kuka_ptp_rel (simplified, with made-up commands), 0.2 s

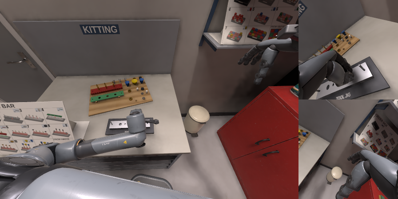R joints 53 105 -31 130 88 -70 50, 521 -295 1266, 0 0 -100, 100 0 0, 96, tips 17 -13 122, 29 106 123, 6 107 125, -18 107 121. L joints 12 43 -59 127 -6 -93 89, 431 126 910, 1 0 -100, -93 -38 0, 7, tips 17 -34 123, 24 -57 125, 6 -59 125, -13 -42 57. Torso joints 749. Base. Head 10 50. Camera 126 13 1499, 63 11 -77, 17 -98 0

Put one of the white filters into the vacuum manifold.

L: PTP_REL {A1 -0.09, A2 -0.12, A3 -0.17, A4 -0.16, A5 -0.22, A6 0.08, A7 0.09}
L: GRIP(0.0)
